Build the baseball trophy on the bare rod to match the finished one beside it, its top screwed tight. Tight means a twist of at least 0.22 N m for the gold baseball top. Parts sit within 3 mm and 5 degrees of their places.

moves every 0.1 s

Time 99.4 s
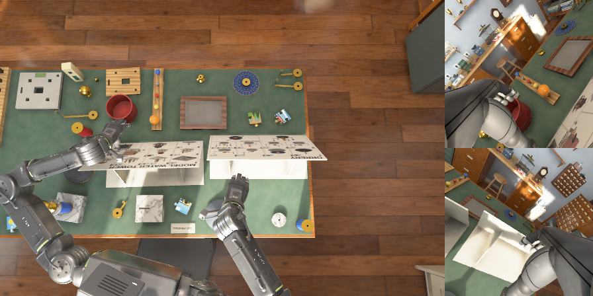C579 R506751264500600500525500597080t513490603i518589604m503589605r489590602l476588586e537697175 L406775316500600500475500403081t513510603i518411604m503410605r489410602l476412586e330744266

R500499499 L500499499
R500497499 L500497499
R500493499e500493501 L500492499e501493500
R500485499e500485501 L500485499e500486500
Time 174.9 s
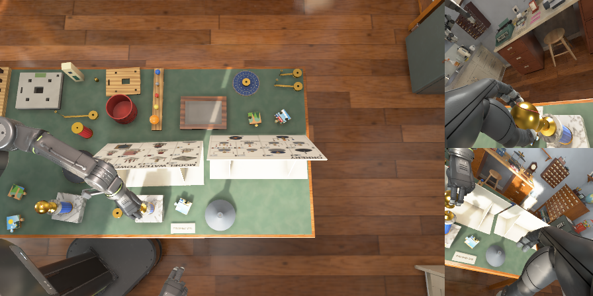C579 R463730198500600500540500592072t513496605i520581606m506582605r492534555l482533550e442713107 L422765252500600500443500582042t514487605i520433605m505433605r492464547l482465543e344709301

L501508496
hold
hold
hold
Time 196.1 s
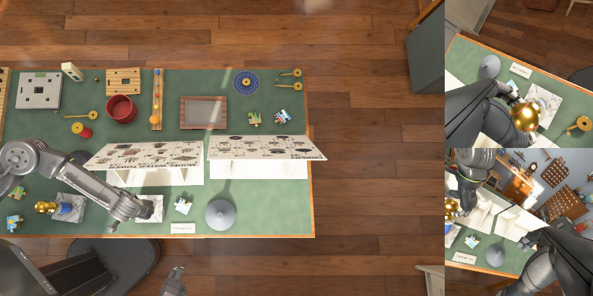C579 R463730198500600500540500592072t513496605i520581606m506582605r492534555l482533550e442713107 L423773250453585525425447539042t512489605i520435605m505434605r492466548l482466543e365703285

L495499495499575500500e504511498
L494499495500575500500e504502496
L493499496500574500500e502498497
L492499498500574500500r500499499e501492497
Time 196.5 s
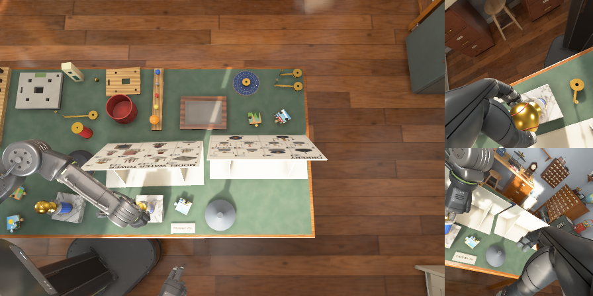C579 R463730198500600500540500592072t513496605i520581606m506582605r492534555l482533550e442713107 L423773250484585550473447580042t513490605i521435605m505435605r492465548l482465542e365704285

L492499500500574500500e500494499
L492499501500574500500e498490500
L492499503500574501500e497490501
L493499504500574501500e496485500
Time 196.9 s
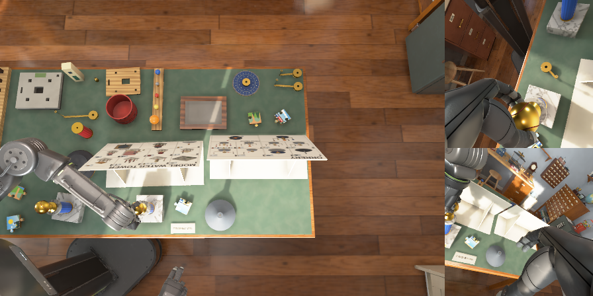C579 R463730198500600500540500592072t513496605i520581606m506582605r492534555l482533550e442712107 L423773250528585545544447573042t514489605i521435605m505435605r492464547l482465542e365701285

L494499505500574501500e495489502
L496499506500574500500e495486501
L497499506500574500500t498484498e494490503
L498499507501575500500e493495505
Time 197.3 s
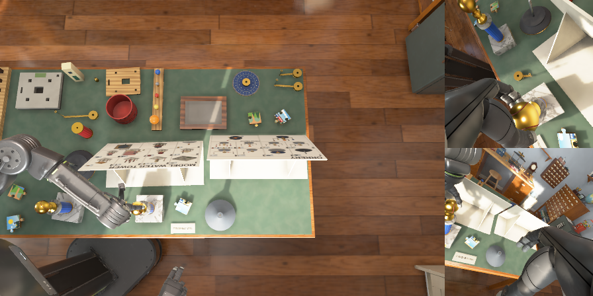C579 R463729198500600500540500592072t513496605i520581606m506582605r492534555l482533550e442712107 L422773250553585501585447504042t513489605i521434605m505434605r492464547l482465542e363697286

L499499505501562500500t499492499i499505499m500504499e494501506
L499499503501539500500t500501500i500501500m500501500
L498499500500504500500i500499500m500499500
L498499497500469500500t500502500i500499500m500499500e505499495
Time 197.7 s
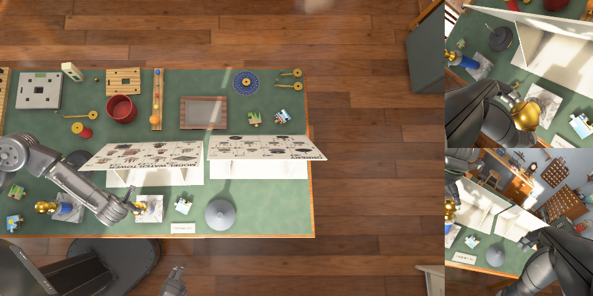C579 R463730198500600500540500592072t513496605i520581606m506582605r492534555l482533550e442713107 L422773250549585480579447470045t514490605i521433605m505433605r492464547l482465542e361697287

L498499495500443500500t500502500i500498500m500498500
L499500494501431500500t500503500i500498500m500498500e510494488
L500500494500427500500t500505500i499493500m500494500r500501503l500502502e510493487
L500499494500426500500i499495500l500502505e510492486
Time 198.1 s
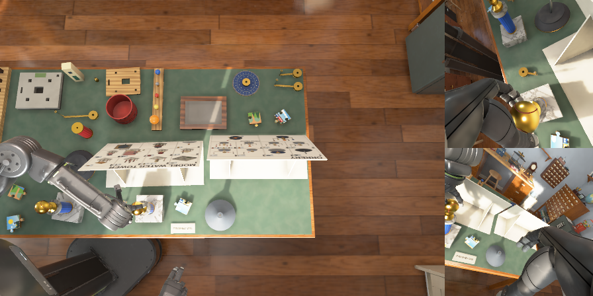C579 R463730198500600500540500592072t513496605i520581606m506582605r492534555l482533550e442712107 L423773250547585523576447538054t513494605i520428606m505428605r492465548l482466543e364695284

L501499495500425500500t499502500r500501506l500501503e509493487
L502499496500426500500r500501504l500499504e508492487
L504499497500426500500r500500503l501500503e506499492
L505499498499426500500r500500502l501501503e505502495
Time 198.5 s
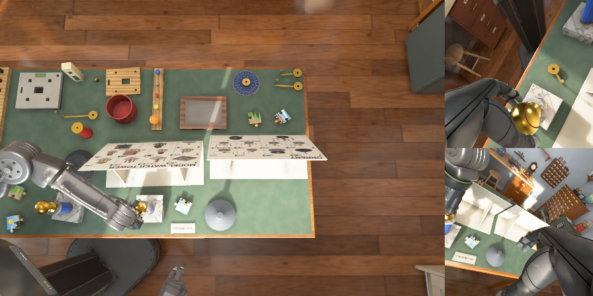C579 R463730198500600500540500592072t513496605i520581606m506582605r492534555l482533550e442713107 L423773250518585550529447580057t513495605i520426605m505426605r492466553l482466548e366693280

L505499500499426499500l500500501e502507501
L504499502500426499500r500500502l500500501e501502500
L503499502500426500500e500501501
L504499504500426500500r500501501
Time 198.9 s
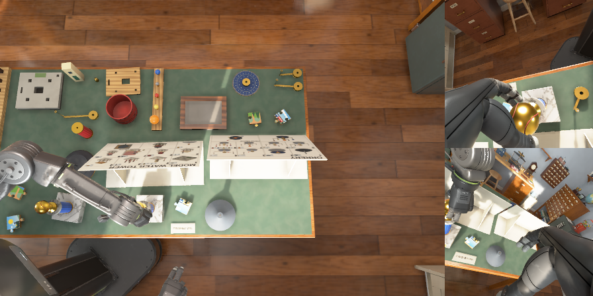C579 R463730198500600500540500592072t513496605i520581606m506582605r492534555l482533550e442712107 L423773250468585543449447568057t513495605i520426605m505426605r492466555l482467550e367694280

L503499504500426499500e497503505
L502499505500426499500e495503507
L500499506500426499500e493503509
L499499506500426500500e493503509
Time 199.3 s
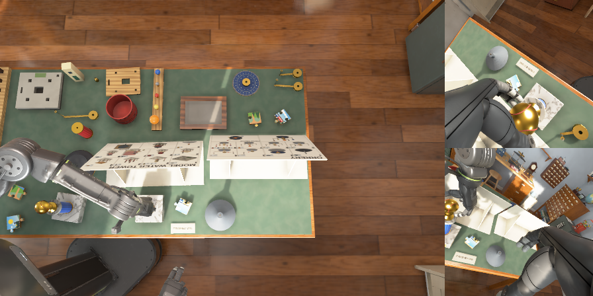C579 R463730198500600500540500592072t513496605i520581606m506582605r492534555l482533550e442713107 L423773251448585509416447514057t513495605i520426605m505426605r492467555l482467550e365694282

L498500506500426500500e493499507
L496500505500426500500e493500508
L495500505501426499500e492497507
L494499504501425500500e494495504
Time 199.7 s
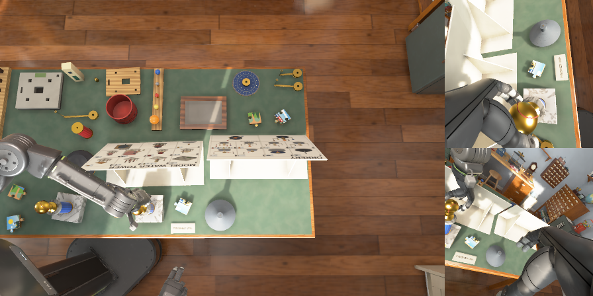C579 R463730198500600500540500592072t513496605i520581606m506582605r492534555l482533550e442712107 L423773251459585466436447445057t513495605i520426605m505426605r492467555l482467550e362694285

L493499504500426500500e496489499
L493499503500426500500e497493500
L492499502500426500500t500496500i500504500m500505500e498495500
L492500500500426500500
